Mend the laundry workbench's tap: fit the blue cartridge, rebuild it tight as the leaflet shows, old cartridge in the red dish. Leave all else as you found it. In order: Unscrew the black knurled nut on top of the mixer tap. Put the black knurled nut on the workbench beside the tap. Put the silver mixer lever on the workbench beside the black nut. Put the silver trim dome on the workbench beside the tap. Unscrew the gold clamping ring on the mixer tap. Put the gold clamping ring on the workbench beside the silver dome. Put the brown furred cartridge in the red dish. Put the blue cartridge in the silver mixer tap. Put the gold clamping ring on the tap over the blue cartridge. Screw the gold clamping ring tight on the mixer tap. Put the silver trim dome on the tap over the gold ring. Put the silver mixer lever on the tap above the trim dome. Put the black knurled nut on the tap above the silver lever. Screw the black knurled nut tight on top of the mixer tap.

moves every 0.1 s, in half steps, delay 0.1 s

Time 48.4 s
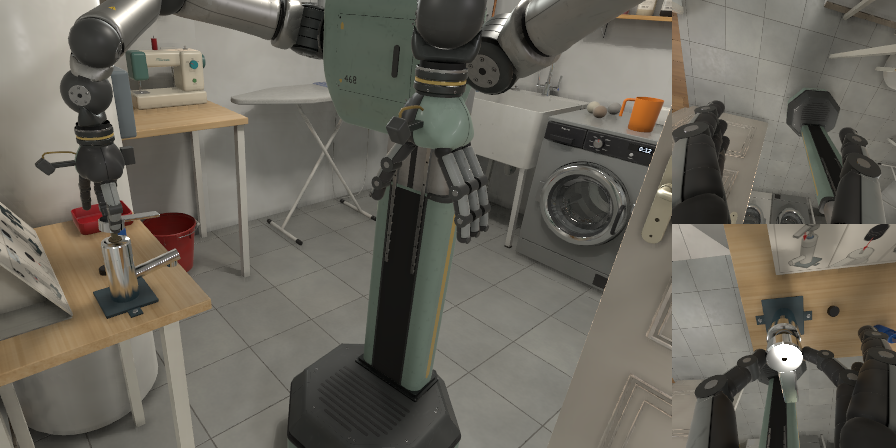C526 R398598443500600500447501585036t500473644i523583643m500527646r477584642e411502512 L530565385500600500427500569126t500576645i523426647m500426647r477426647e602479397

R469474540500560500500i500494503r500497501
R452504561500576500500
R443530570500584500500i500497501r500497502
R441546574500588500500r500496502
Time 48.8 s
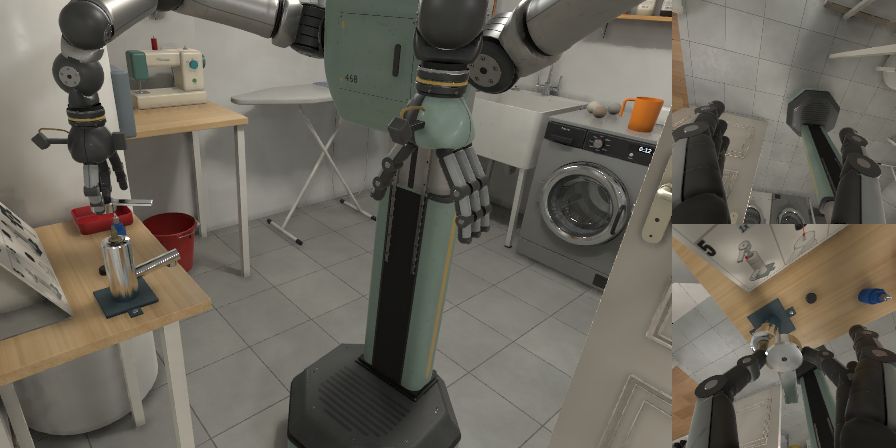C526 R389599454500600500495500600036t500473644i523578645m500527646r477582643e406505523 L530565386500600500427500569126t500576645i523426647m500426647r477426647e602479397

R443552570500592500500
R447556567500592500500r500499500
R452562563500590500500r500499500
R454566557500588500500
